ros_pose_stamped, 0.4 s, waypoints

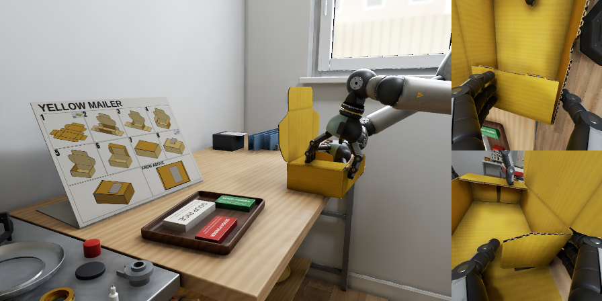R 567 -90 868, 52 81 -26, 85 -46 27, 89, tips 0 -54 145, 23 53 146, 0 53 147, -23 52 147. L 537 87 918, 28 -7 -96, -92 25 -29, 101, tips 0 61 144, 23 -58 146, 0 -57 147, -23 -57 147. Base. Camera 549 1008 1138, 30 -93 -20, -95 -31 -1
right_pose: {position: {x: 0.5665, y: -0.0895, z: 0.8684}, orientation: {x: -0.637, y: -0.474, z: -0.569, w: 0.213}}
right_gripper: {position: 0.0894}
right_thumb: {thumb_x: 0.0000, thumb_y: -0.0540, thumb_z: 0.1449}
right_index: {index_x: 0.0230, index_y: 0.0531, index_z: 0.1464}
right_middle: {middle_x: 0.0000, middle_y: 0.0531, middle_z: 0.1468}
right_ring: {ring_x: -0.0230, ring_y: 0.0524, ring_z: 0.1468}
left_pose: {position: {x: 0.5375, y: 0.0871, z: 0.9179}, orientation: {x: -0.601, y: 0.785, z: -0.116, w: 0.090}}
left_gripper: {position: 0.1010}
left_thumb: {thumb_x: 0.0000, thumb_y: 0.0613, thumb_z: 0.1440}
left_index: {index_x: 0.0230, index_y: -0.0583, index_z: 0.1463}
left_middle: {middle_x: 0.0000, middle_y: -0.0574, middle_z: 0.1466}
left_ring: {ring_x: -0.0230, ring_y: -0.0574, ring_z: 0.1467}
base: {forward: 0.0000, left: 0.0000, turn_left: 0.000}

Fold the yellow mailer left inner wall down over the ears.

right_pose: {position: {x: 0.5643, y: -0.0899, z: 0.8522}, orientation: {x: -0.638, y: -0.486, z: -0.567, w: 0.190}}
right_gripper: {position: 0.0978}
right_thumb: {thumb_x: 0.0000, thumb_y: -0.0616, thumb_z: 0.1449}
right_index: {index_x: 0.0230, index_y: 0.0515, index_z: 0.1467}
right_middle: {middle_x: 0.0000, middle_y: 0.0528, middle_z: 0.1464}
right_ring: {ring_x: -0.0230, ring_y: 0.0528, ring_z: 0.1468}
left_pose: {position: {x: 0.5405, y: 0.0741, z: 0.8951}, orientation: {x: -0.539, y: 0.842, z: -0.013, w: 0.011}}
left_gripper: {position: 0.0854}
left_thumb: {thumb_x: 0.0000, thumb_y: 0.0561, thumb_z: 0.1459}
left_index: {index_x: 0.0230, index_y: -0.0575, index_z: 0.1462}
left_middle: {middle_x: 0.0000, middle_y: -0.0582, middle_z: 0.1466}
left_ring: {ring_x: -0.0230, ring_y: -0.0570, ring_z: 0.1468}
base: {forward: 0.0000, left: 0.0001, turn_left: 0.000}
